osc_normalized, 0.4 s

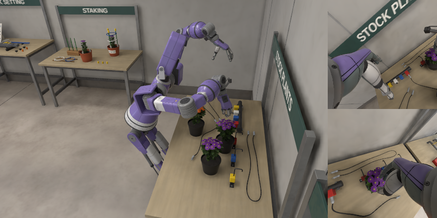R 515 -72 295, -10 33 -94, 62 -72 -31, 27, tips 15 26 124, 23 68 125, 7 68 125, -10 40 66. L 430 223 526, 0 0 -100, -100 0 0, 96, tips 15 12 123, 21 -106 124, 4 -106 125, -13 -107 122. Base. Camera 650 -1487 1231, -31 78 -54, 94 33 -5

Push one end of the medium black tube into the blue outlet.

[0.000, 0.000, 0.000, 0.000, 0.000, 0.000, 0.45, 0.000, 0.000, 0.000, 0.000, 0.000, 0.000, 0.000, 0.000, 0.000, 0.000, 0.000, 0.000, 0.000, 0.000, 0.000, 0.000, 0.000, 0.000, -1.00, 0.000, 0.000, 0.000, 0.000, 0.000, 0.000, 0.000, 0.000, 0.000, 0.000, 0.000, 0.000, -0.004, -0.417, 0.142]
